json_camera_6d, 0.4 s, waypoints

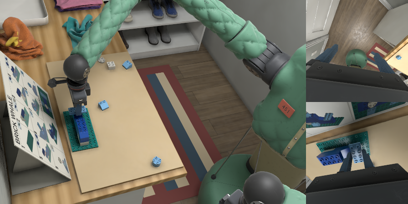R -283 24 1371, -14 67 73, -33 -73 60, 31. L 214 337 956, -14 67 73, -64 -62 45, 110. Camera 1134, 14 -67 -73
{"right": {"position": [-0.283, 0.024, 1.371], "rotation": [-0.935, 0.156, -0.319, -0.327, -0.728, 0.603], "gripper": 0.031}, "left": {"position": [0.214, 0.337, 0.956], "rotation": [-0.752, 0.409, -0.517, -0.645, -0.621, 0.447], "gripper": 0.110}}

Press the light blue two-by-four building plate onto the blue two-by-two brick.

{"right": {"position": [-0.284, 0.028, 1.374], "rotation": [-0.937, 0.145, -0.319, -0.319, -0.730, 0.604], "gripper": 0.000}, "left": {"position": [0.214, 0.337, 0.956], "rotation": [-0.752, 0.409, -0.517, -0.645, -0.621, 0.447], "gripper": 0.110}}
